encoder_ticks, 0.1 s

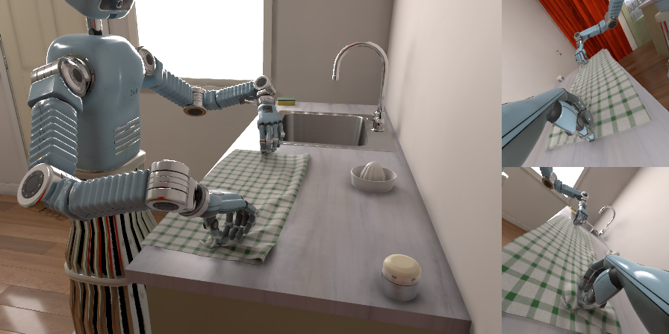R joints 25 50 8 78 93 -92 -69, 492 -321 23, 1 2 -100, 35 94 2, 15, tips 16 73 126, 24 105 127, 7 105 128, -11 106 123, -28 108 106. L joints 21 52 2 90 97 -86 -63, 467 267 23, 1 -1 -100, -29 96 -1, 22, tips 16 -70 129, 25 -109 128, 6 -109 127, -11 -109 122, -28 -112 106. Torso joints 417. Camera 709 -1012 466, -21 91 -37, 98 22 0
2332,2615,2139,2933,3102,1001,1266,15,16,73,126,24,105,127,7,105,128,-11,106,123,-28,108,106,2283,2640,2069,3077,3148,1074,1336,22,16,-70,129,25,-109,128,6,-109,127,-11,-109,122,-28,-112,106,417

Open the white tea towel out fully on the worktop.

2314,2628,2155,2942,3117,987,1259,31,17,63,126,24,115,127,7,115,128,-11,116,123,-28,119,106,2244,2653,2094,3120,3163,1071,1344,31,16,-64,128,25,-116,128,6,-116,127,-11,-116,122,-28,-119,106,417
